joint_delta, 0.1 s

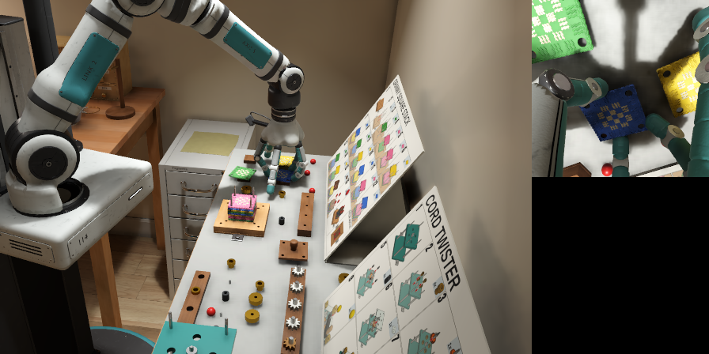R joints -50 29 100 0 51 28, 410 424 20, 0 0 -100, 93 38 1, 54, tips 0 -32 147, 94 -31 142, 20 28 146, -22 31 147, -100 -33 140. Torso joints 540. Base. Camera 748 -686 658, -28 82 -49, 94 34 3

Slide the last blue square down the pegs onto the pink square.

R500498499500503500485t500508498i495501503m497498499r504491497l500500500 B500500500
